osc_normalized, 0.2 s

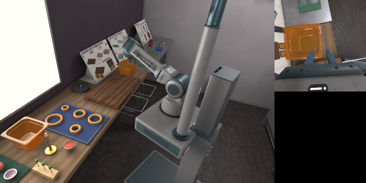R 690 -341 156, 9 -37 -92, -97 -23 0, 40. Base. Camera -286 795 833, 52 -66 -55, -75 -65 7

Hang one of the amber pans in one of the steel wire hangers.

[0.011, -0.044, -0.039, 0.000, 0.000, 0.000, 0.28, 0.000, 0.000, 0.000]
